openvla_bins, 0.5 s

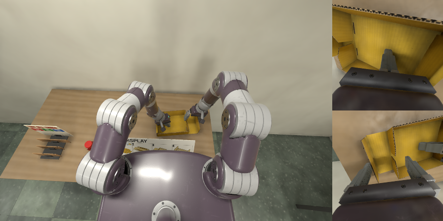R 177 54 934, -24 51 83, -97 -5 -25, 94. L 17 101 987, 41 44 80, -91 27 32, 0. Base. Camera 917, 0 -51 -86

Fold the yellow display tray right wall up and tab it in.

168 126 130 123 85 153 255 128 128 128 128 128 128 0 128 128 128
